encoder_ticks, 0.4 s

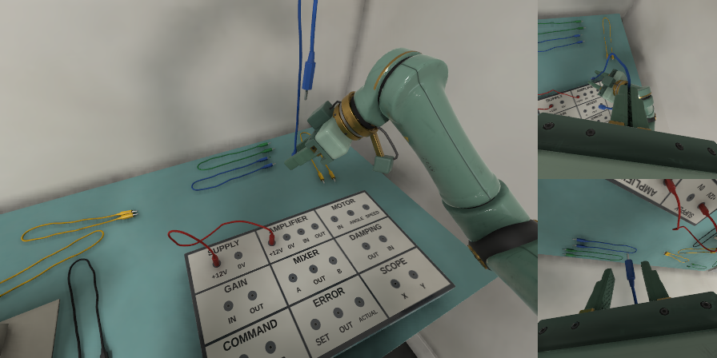R joints 63 30 -31 116 104 -116 40, 544 -108 231, 35 52 -78, -83 57 0, 40. L joints 133 1 -58 71 130 -120 -71, 498 -89 552, 43 -43 -80, -24 -90 36, 2. Torso joints 220. Base. Head -7 45. Camera 200 -10 525, 70 -9 -71, -12 -99 0
2765,2391,1697,3366,3227,732,2504,40,3560,2055,1394,2854,3524,683,1240,2,220,0,0,2048,1968,2565

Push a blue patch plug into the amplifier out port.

2764,2389,1697,3363,3223,733,2501,0,3560,2055,1394,2854,3524,684,1240,0,220,0,0,2048,1968,2565
